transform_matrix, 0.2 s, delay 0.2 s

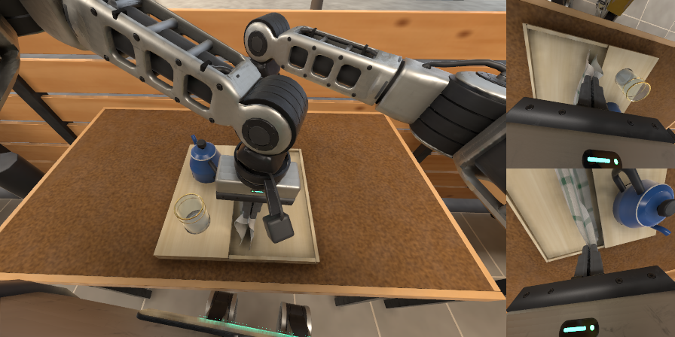R 477 65 127, -1 11 -99, -11 99 11, 2. L 272 40 126, -2 11 -99, -12 99 11, 2. Base. Head 9 52. Camera 115 11 452, 61 9 -78, 15 -99 0
right matrix: -0.994 -0.112 -0.010 0.477 -0.113 0.988 0.109 0.065 -0.003 0.110 -0.994 0.127; gripper: 0.002
left matrix: -0.993 -0.117 -0.020 0.272 -0.118 0.987 0.112 0.040 0.006 0.114 -0.993 0.126; gripper: 0.002
base: 0.000 0.000 0.000
head: 0.149 0.900

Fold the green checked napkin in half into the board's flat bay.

right matrix: -0.994 -0.110 -0.026 0.482 -0.113 0.959 0.260 0.026 -0.004 0.261 -0.965 0.089; gripper: 0.005
left matrix: -0.993 -0.114 -0.033 0.276 -0.119 0.959 0.259 0.001 0.002 0.261 -0.965 0.088
